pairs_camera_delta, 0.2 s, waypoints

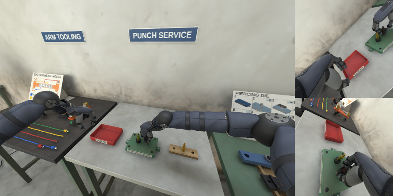R -4 230 603, 0 89 46, -65 -35 67, 19, tips 15 31 124, 21 65 125, 3 64 125, -13 60 122, -27 62 109. L -310 144 561, 0 89 45, -43 41 -80, 30, tips 15 -24 124, 24 -70 126, 6 -69 125, -10 -40 66, -21 -39 60. Base. Camera 547, 0 -89 -46

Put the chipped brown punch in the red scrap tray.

R: position x=+0 y=-19 z=-9 grip=-15 thumb thumb_x=+0 thumb_y=+15 thumb_z=-5 index index_x=+0 index_y=-10 index_z=-3 middle middle_x=+0 middle_y=-5 middle_z=-2 ring ring_x=+0 ring_y=+0 ring_z=+0 | L: position x=+0 y=+0 z=+0 grip=+1 thumb thumb_x=+0 thumb_y=+0 thumb_z=+0 index index_x=+0 index_y=+0 index_z=+0 middle middle_x=+0 middle_y=+0 middle_z=+0 ring ring_x=+0 ring_y=+0 ring_z=+0 little little_x=+1 little_y=+0 little_z=+0
